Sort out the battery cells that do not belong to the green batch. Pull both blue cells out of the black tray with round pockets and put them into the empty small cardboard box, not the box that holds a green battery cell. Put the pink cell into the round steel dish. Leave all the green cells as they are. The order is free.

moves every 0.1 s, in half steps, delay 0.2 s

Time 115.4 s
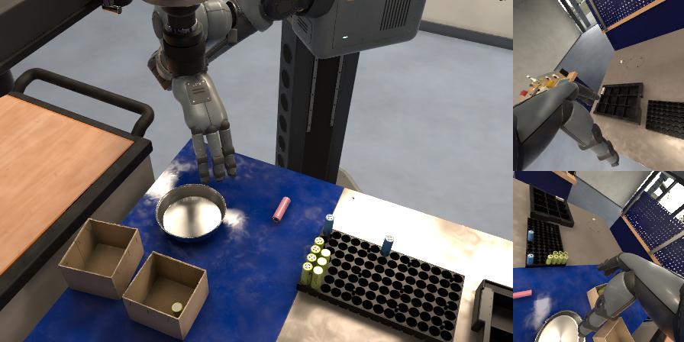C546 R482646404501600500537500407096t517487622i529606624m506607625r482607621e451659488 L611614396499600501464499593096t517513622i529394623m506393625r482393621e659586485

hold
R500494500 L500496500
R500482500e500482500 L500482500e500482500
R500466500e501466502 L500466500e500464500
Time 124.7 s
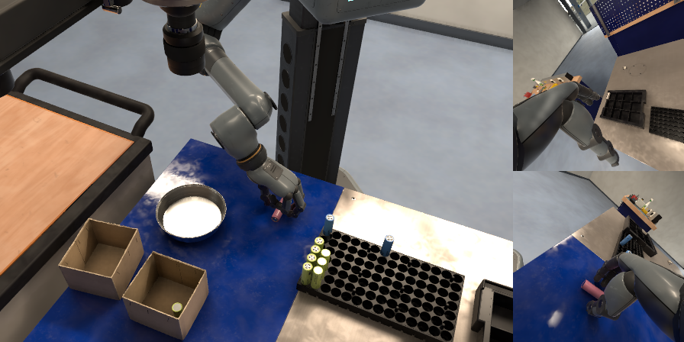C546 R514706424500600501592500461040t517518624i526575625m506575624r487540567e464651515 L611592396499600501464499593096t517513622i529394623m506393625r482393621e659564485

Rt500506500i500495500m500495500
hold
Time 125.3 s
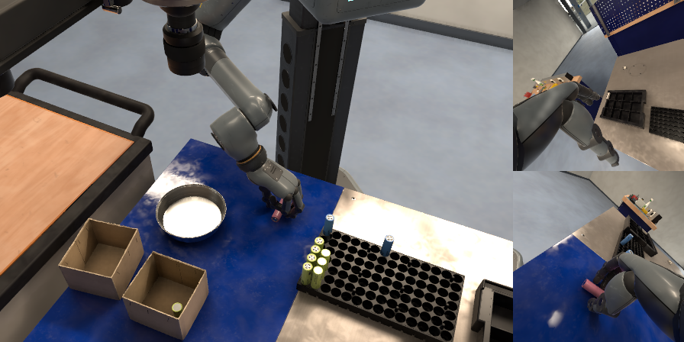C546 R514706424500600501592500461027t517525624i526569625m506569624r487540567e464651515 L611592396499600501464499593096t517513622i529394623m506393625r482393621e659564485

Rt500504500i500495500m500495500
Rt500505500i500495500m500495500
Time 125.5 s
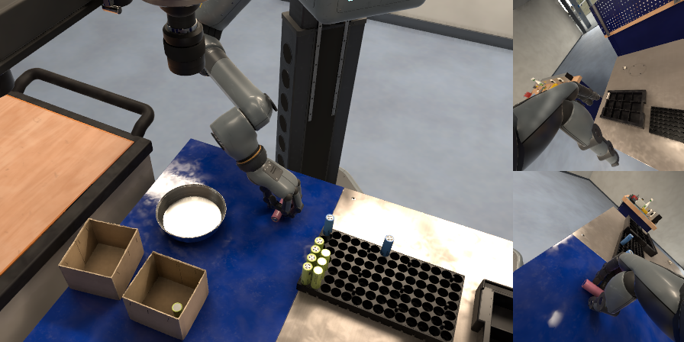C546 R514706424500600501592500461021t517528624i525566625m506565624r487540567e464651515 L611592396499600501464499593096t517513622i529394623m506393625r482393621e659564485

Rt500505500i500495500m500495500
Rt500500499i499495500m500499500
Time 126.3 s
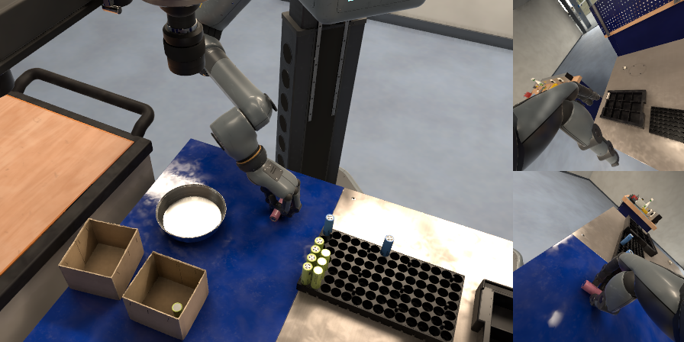C546 R514706424500600501592500461012t517533623i525561624m506561624r487540564e464651515 L611592396499600501464499593096t517513622i529394623m506393625r482393621e659564485

R502482499t503524491r500500497
R502468499
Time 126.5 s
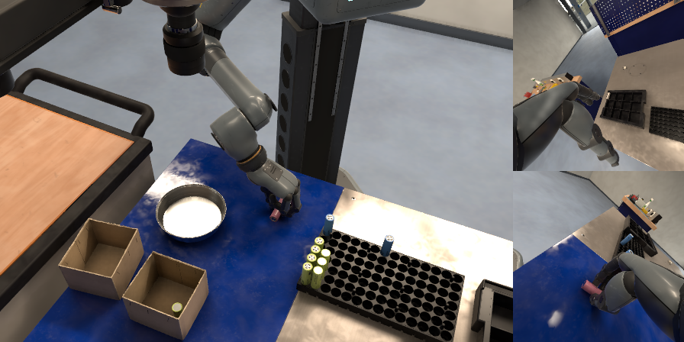C546 R514706424500600501592500461012t517533623i525561624m506561624r487540562e464651515 L611592396499600501464499593096t517513622i529394623m506393625r482393621e659564485

R500458500r500500497
R497464499e498498501
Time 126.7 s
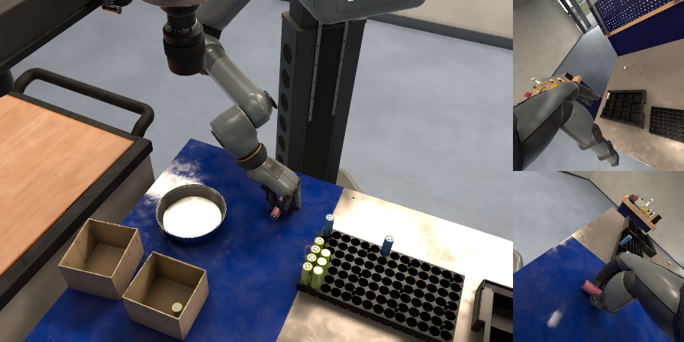C546 R514703424500600501592500461012t517533623i525561624m506561624r487540560e464651515 L611592396499600501464499593096t517513622i529394623m506393625r482393621e659564485

R500482500
Rr500501498
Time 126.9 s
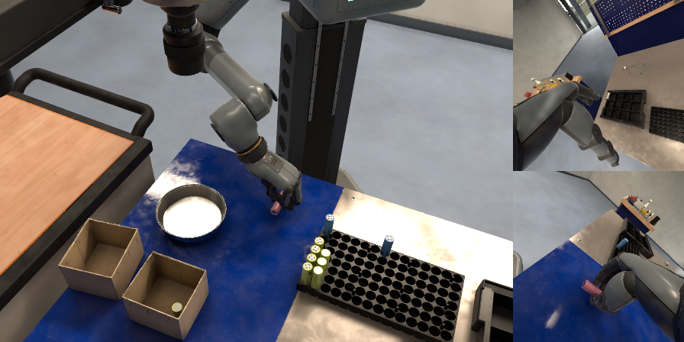C546 R514699424500600500592500461012t517533623i525561624m506561624r487540559e463650515 L611592396499600501464499593096t517513622i529394623m506393625r482393621e659564485

hold
hold
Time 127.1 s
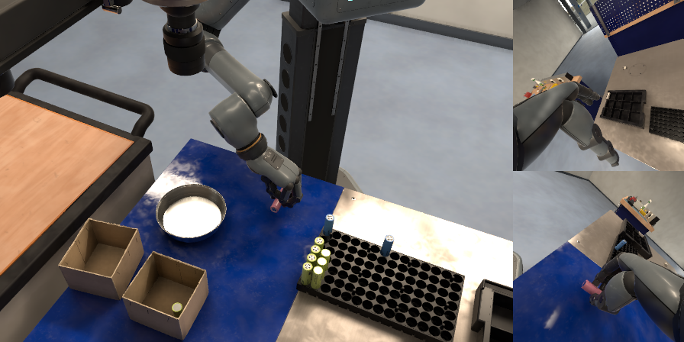C546 R514698424500600500592500461012t517533623i525561624m506561624r487540558e464651515 L611591396499600501464499593096t517513622i529394623m506393625r482393621e659564485

R492478497r500502499
R482456495
R454452491
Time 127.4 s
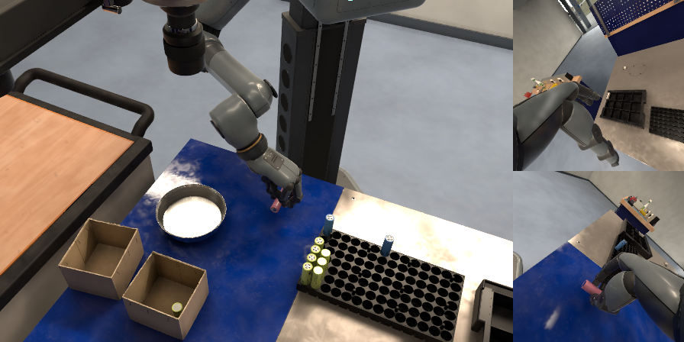C546 R514698424500600501592500461012t517533623i525561624m506561624r487541557e463650515 L611592396499600501464499593096t517513622i529394623m506393625r482393621e659564485

R424462490
R404478489
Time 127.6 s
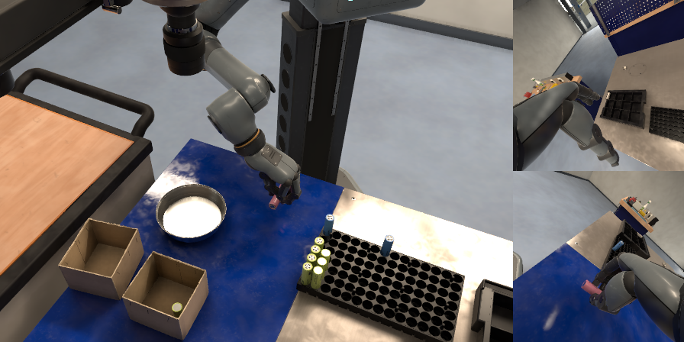C546 R512693423500600500592500461012t517533623i525561624m506561624r486543556e462650514 L611592396499600501464499593096t517513622i529394623m506393625r482393621e659564485

R392490488
R387498488
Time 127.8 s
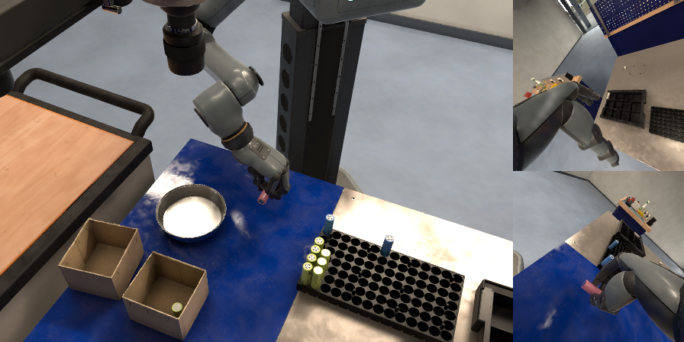C546 R502688422500600500592500461012t517533623i525561624m506561624r486543556e459646515 L612592396499600501464499593096t517513622i529394623m506393625r482393621e659564485

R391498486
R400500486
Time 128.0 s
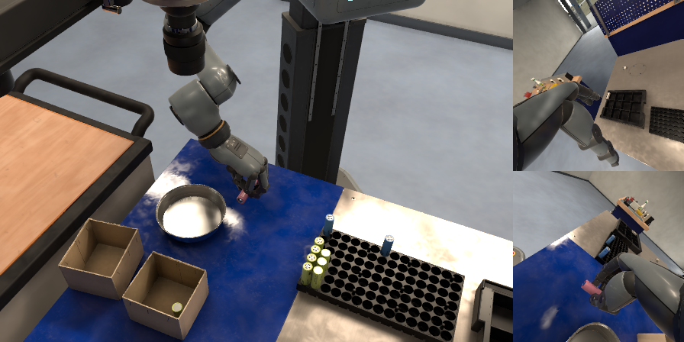C546 R493688421500600500592500461012t517533623i525561624m506561624r486543556e458645515 L611592396499600501464499593096t517513622i529394623m506393625r482393621e659564485

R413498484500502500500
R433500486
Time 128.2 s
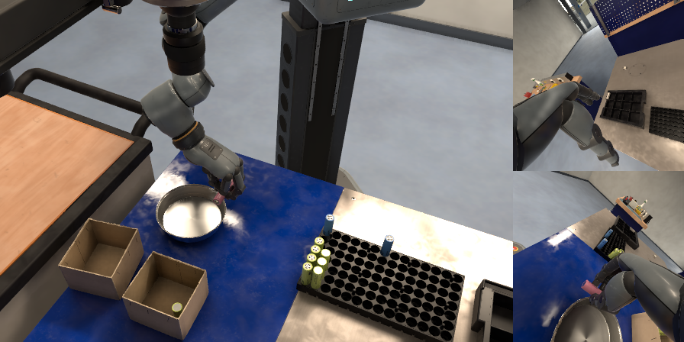C546 R478688419501600500592500461012t517533623i525561624m506561624r486543556e455642514 L611592396499600501464499593096t517513622i529394623m506393625r482393621e659564485

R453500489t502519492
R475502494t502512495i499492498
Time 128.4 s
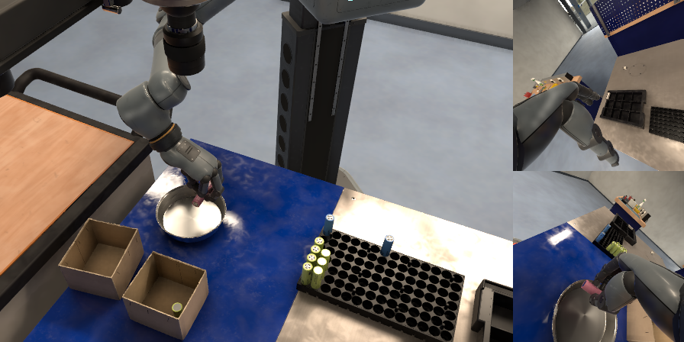C546 R471688418501600500592499461002t517539622i524557623m506557623r486543556e454642513 L611592396499600501464499593096t517513622i529394623m506393625r482393621e659564485

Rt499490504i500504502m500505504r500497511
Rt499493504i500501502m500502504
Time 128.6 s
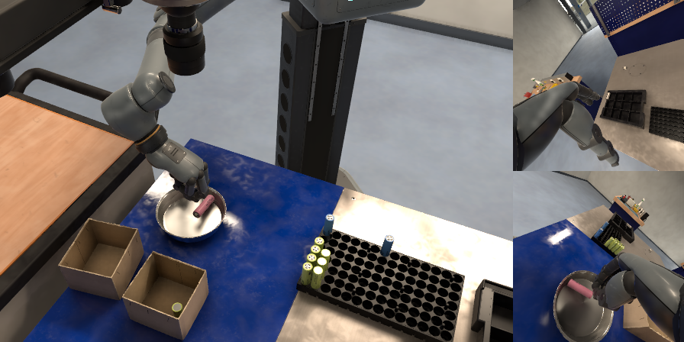C546 R465688417501600500592499460000t517546619i524555622m506552621r486543556e453641511 L611592396499600501464499593096t517513622i529394623m506393625r482393621e659564485

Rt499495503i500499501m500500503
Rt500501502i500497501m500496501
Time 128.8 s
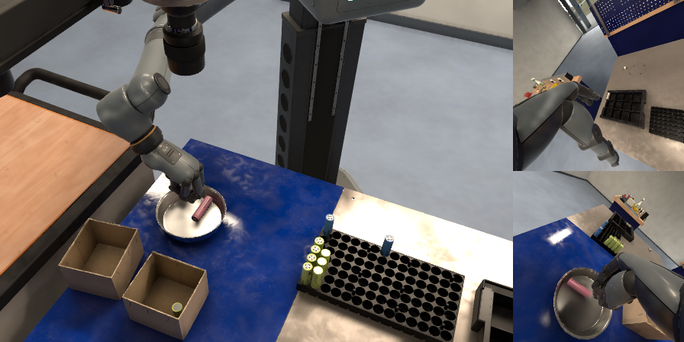C546 R465688417501600500592499461000t517543621i524556624m506554623r487541562e453641511 L611592396499600501464499593096t517513622i529394623m506393625r482393621e659564485

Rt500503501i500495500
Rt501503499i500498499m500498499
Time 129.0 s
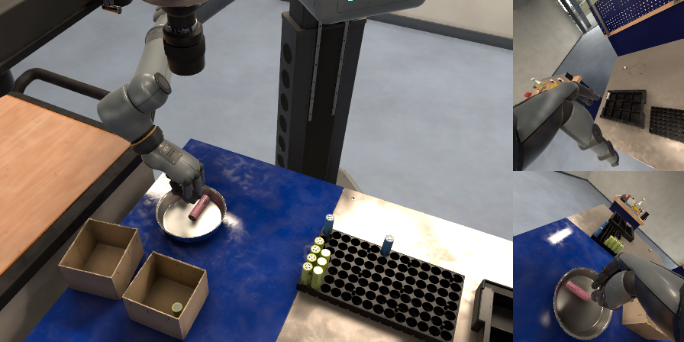C546 R465688417501600500592499461000t517539623i524556625m506554625r487540567e453641511 L611592396499600501464499593096t517513622i529394623m506393625r482393621e659564485

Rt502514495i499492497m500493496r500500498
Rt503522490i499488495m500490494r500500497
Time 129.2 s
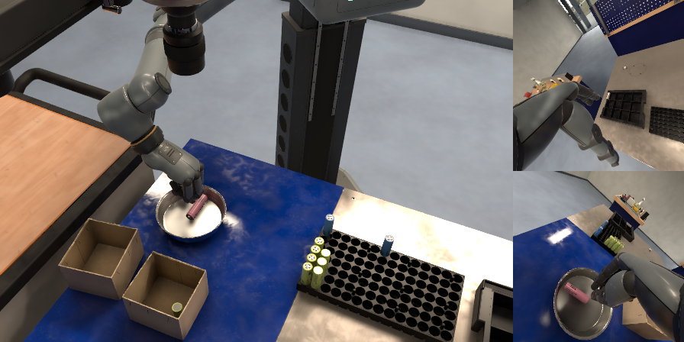C546 R465688417501600500592500461000t517541624i524554625m506552625r487540567e453641511 L611592396499600501464499593096t517513622i529394623m506393625r482393621e659564485

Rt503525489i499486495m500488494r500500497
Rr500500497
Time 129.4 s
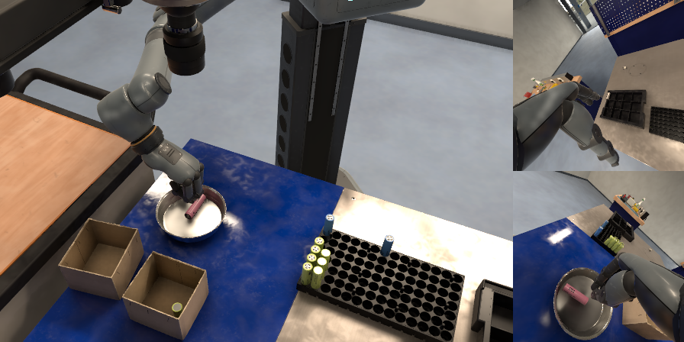C546 R465688417501600500592500461000t517543623i524553624m506550624r487540566e453641511 L611592396499600501464499593096t517513622i529394623m506393625r482393621e659564485

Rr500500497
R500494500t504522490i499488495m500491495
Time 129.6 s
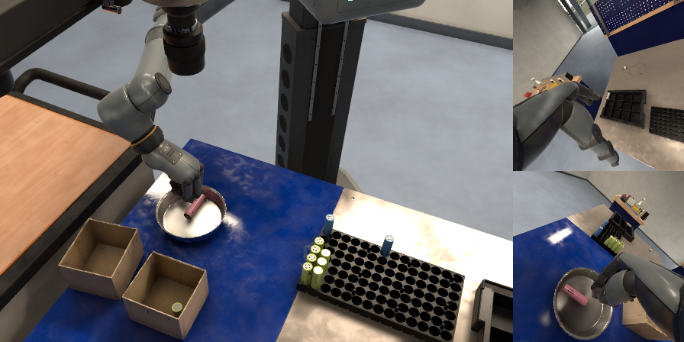C546 R465688417501600500592500461000t517544623i524553624m506549623r487540564e453641511 L611592396499600501464499593096t517513622i529394623m506393625r482393621e659564485

R503478501t502509495i500497498m500501498r500500501
R513464500t501488501i501512501m500517502r500500503
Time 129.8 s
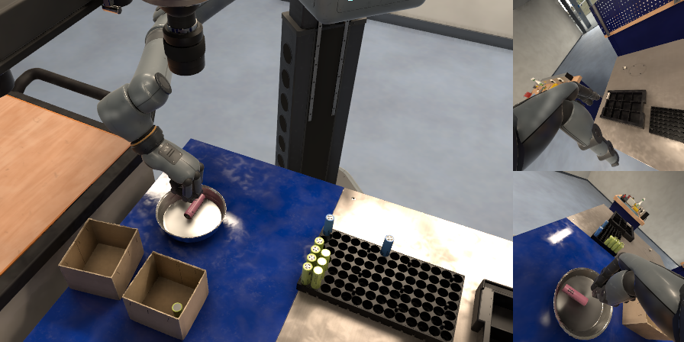C546 R465688417501600500592500460000t516545623i524553625m506549623r487540562e453641511 L611592396499600501464499593096t517513622i529394623m506393625r482393621e659564485

R542464495499500498500t500477501i502520500m500522501r500500505
R574472489498500496500t500474502m500517501
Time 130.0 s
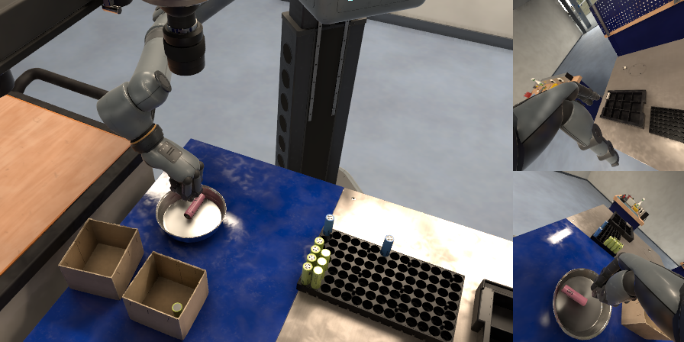C546 R465685417501600500592500460000t517544622i524554625m506551623r487540562e453640511 L611592396499600501464499593096t517513622i529394623m506393625r482393621e659564485

R600482485497500495500t500483500i501513499m500513500
R612490484497500495500
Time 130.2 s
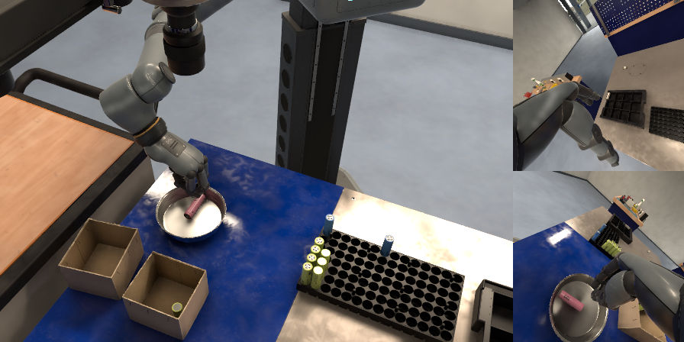C546 R471681416501600500592499460019t517531624i525567625m506566625r487540566e453641510 L611591396499600501464499593096t517513622i529394623m506393625r482393621e659564485

R614496487497500495500
R611500491497500495500e521526483
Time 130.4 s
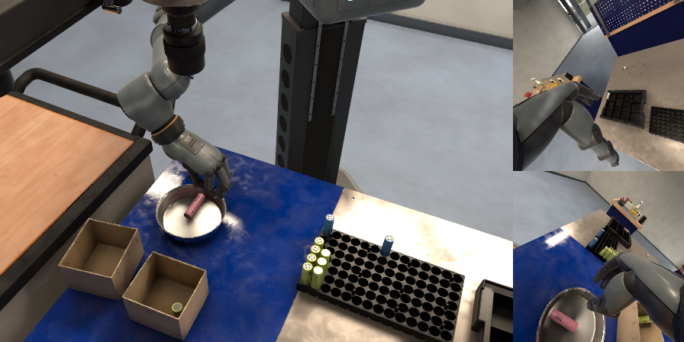C546 R479680415503600499592497460034t517521624i526573625m506571624r487540567e454642510 L611591396499600501464499593096t517513622i529394623m506393625r482393621e659564485

R608502490497502493500
R608500485497502493500
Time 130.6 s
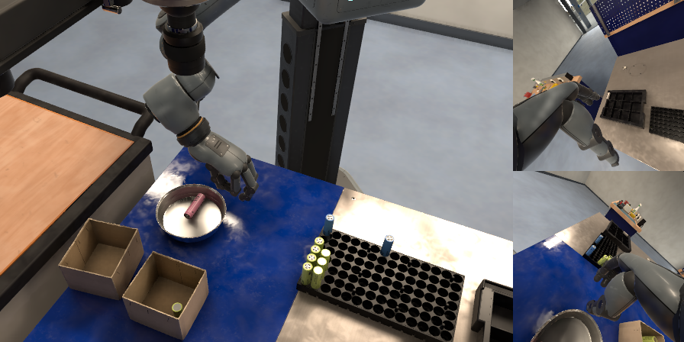C546 R492679413504600498592496461039t517519623i526575624m506575625r487540567e455644508 L612592396499600501464499593096t517513622i529394623m506393625r482393621e659564485

R610500485497500493500
R612500484497500493500
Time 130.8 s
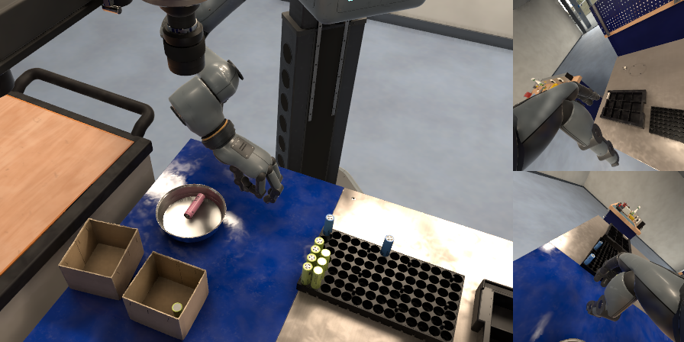C546 R506680411507600497591492460040t517519623i526575624m506575625r487540567e459648504 L611591396499600501464499593096t517513622i529394623m506393625r482393621e659564485

R606498485497500495500
R593498486497500495500
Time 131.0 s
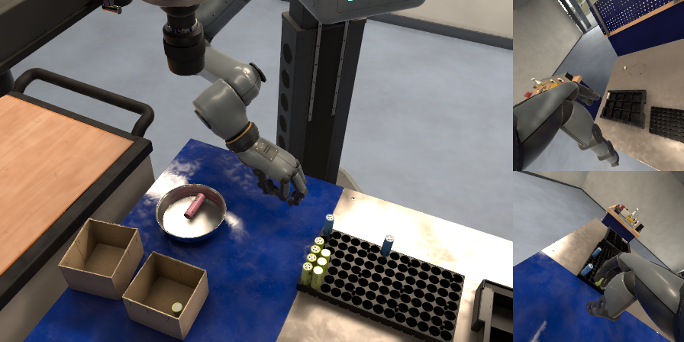C546 R515680410509600497591491460040t517519623i526575624m506575625r487540567e460649502 L611591396499600501464499593096t517513622i529394623m506393625r482393621e659564485

R569498491
R545498496498500496500
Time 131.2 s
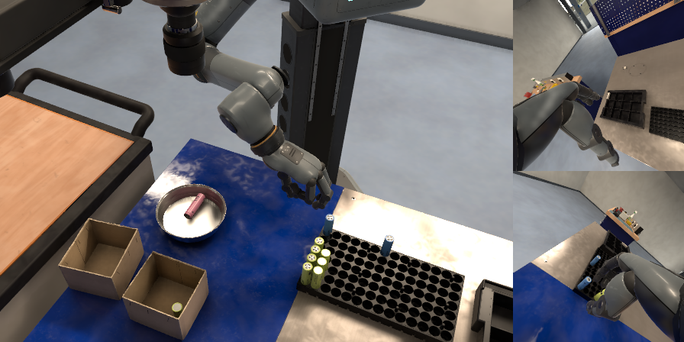C546 R530680408511599496591488460040t517519623i526575624m506575625r487540567e465653495 L611592396499600501464499593096t517513622i529394623m506393625r482393621e659564485

R522500500
hold
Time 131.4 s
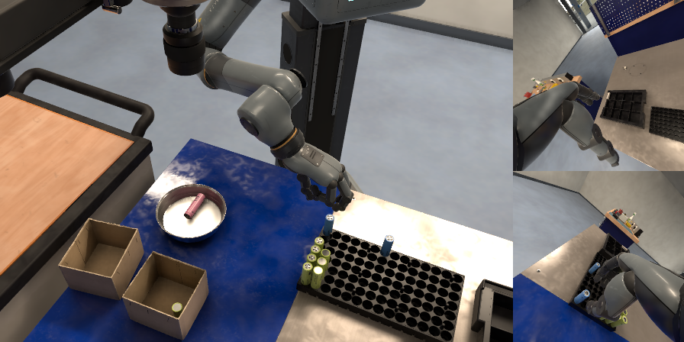C546 R536679407512599495591487460040t517519623i526575624m506575625r487540567e466654492 L612592396499600501464499593096t517513622i529394623m506393625r482393621e659564485

hold
hold
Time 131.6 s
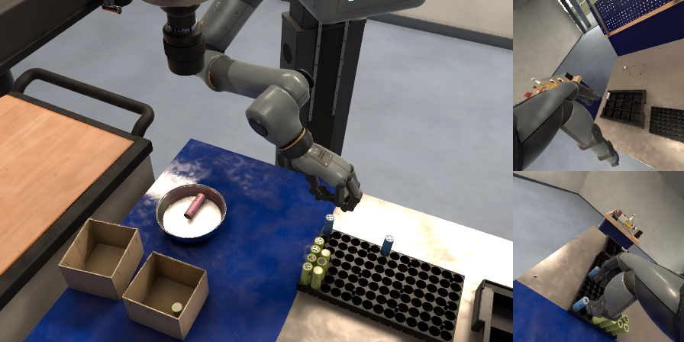C546 R538679407513599495591486460040t517519623i526575624m506575625r487540567e467654492 L612592396499600501464499593096t517513622i529394623m506393625r482393621e659564485

R500514500e507506505
R500530500e511508510
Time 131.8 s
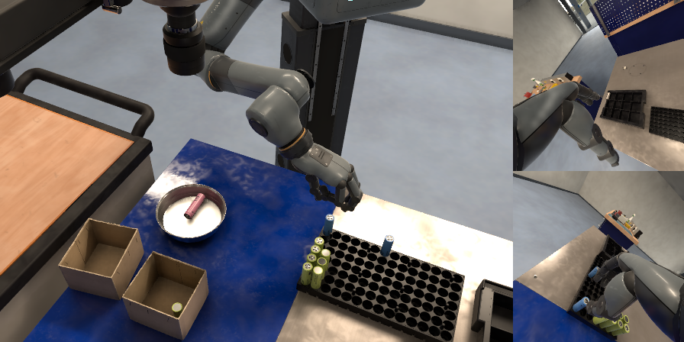C546 R538679407513599495591486460040t517519623i526575624m506575625r487540567e467654493 L611591396499600501464499593096t517513622i529394623m506393625r482393621e659564485

R500552500
R498564501
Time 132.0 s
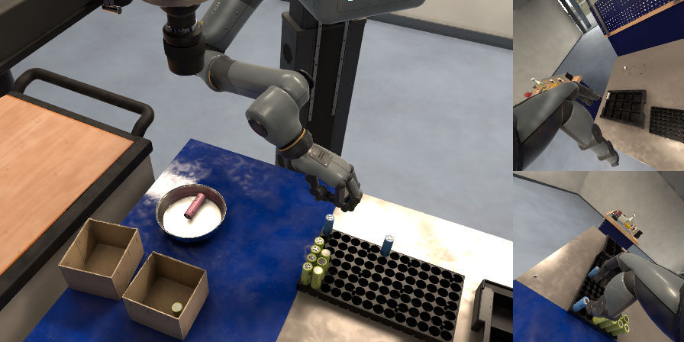C546 R538682407513599495591486460040t517519623i526575624m506575625r487540567e468655494 L611592396499600501464499593096t517513622i529394623m506393625r482393621e659564485

R500558500
R501542497
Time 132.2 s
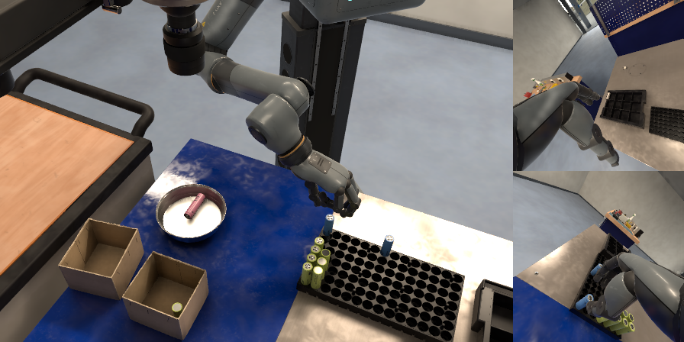C546 R538686407513599495591486460040t517519623i526575624m506575625r487540567e468656494 L611591396499600501464499593096t517513622i529394623m506393625r482393621e659564485

R502524499
R500506500
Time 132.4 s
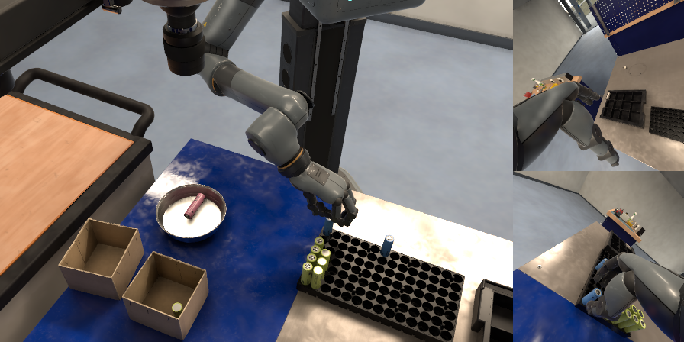C546 R538693407513599495591486460040t517519623i526575624m506575625r487540567e470656495 L611592396499600501464499593096t517513622i529394623m506393625r482393621e659564485

hold
hold
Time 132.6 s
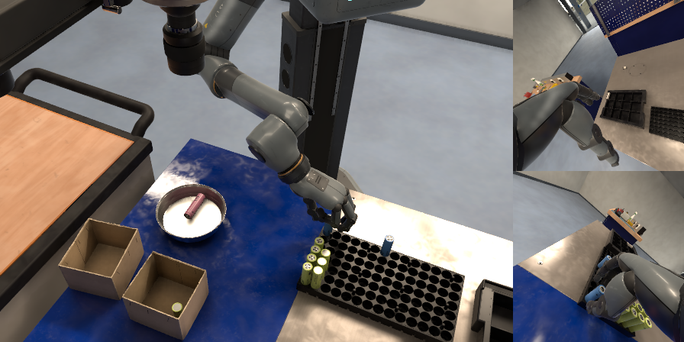C546 R538695406513599495591486460040t517519623i526575624m506575625r487540567e470657496 L611592396499600501464499593096t517513622i529394623m506393625r482393621e659564485

Rt500502500i500498500m500497500
Rt500505500i500496500m500495500
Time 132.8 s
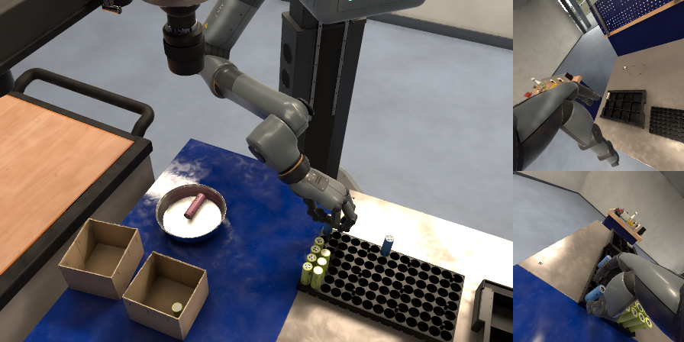C546 R538695406513599495591486460040t517519623i526575624m506575625r487540567e470657496 L611592396499600501464499593096t517513622i529394623m506393625r482393621e659564485

Rm500495500
Ri500496500m500495500
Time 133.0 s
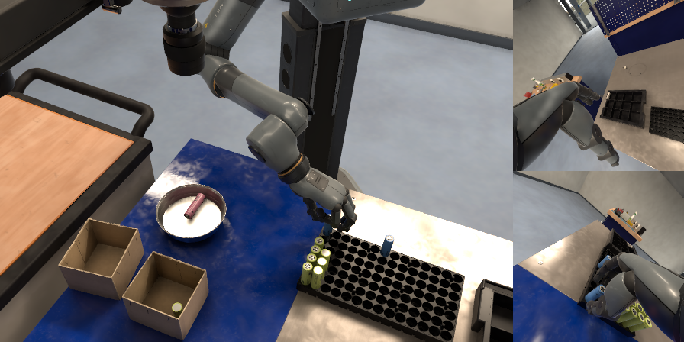C546 R538695406513599495591486460038t517520623i526574624m506574625r487540567e470657496 L611592396499600501464499593096t517513622i529394623m506393625r482393621e659564485

Rt500503500i500496500m500495500
Rm500495500
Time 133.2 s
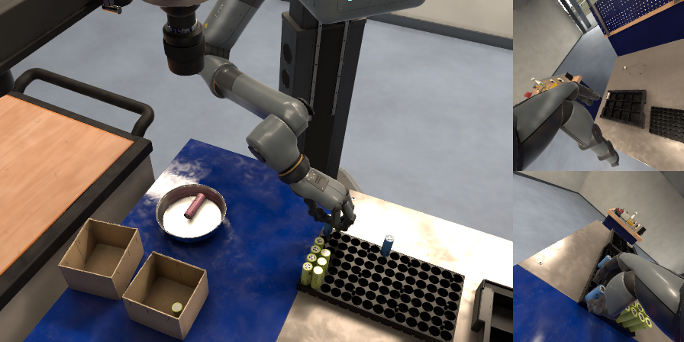C546 R538695406513599495591486460031t517523623i526572624m506570625r487540567e470657496 L611592396499600501464499593096t517513622i529394623m506393625r482393621e659564485

Rt499503500i500496500m500495500
Ri500496500m500495500
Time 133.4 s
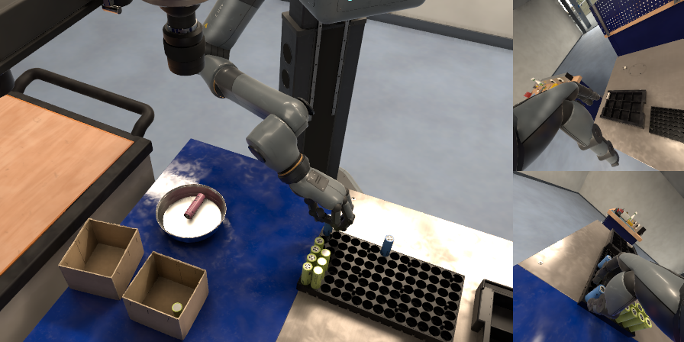C546 R538695406513599495591486460027t517524623i526569624m506567625r487540567e470657496 L611592396499600501464499593096t517513622i529394623m506393625r482393621e659564485

Rt500503500i500496500m500495500
Rt500503500i500496500m500495500
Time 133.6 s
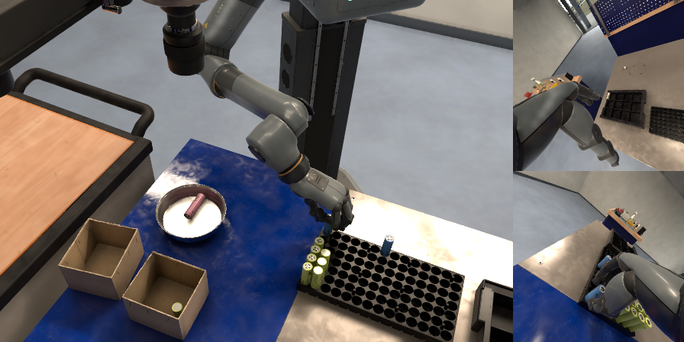C546 R538695406513599495591486460022t517526623i525566624m506563625r487540567e470657496 L611592396499600501464499593096t517513622i529394623m506393625r482393621e659564485

Rt500503500i500496500m500495500
Rt500503501i500496501m500495500
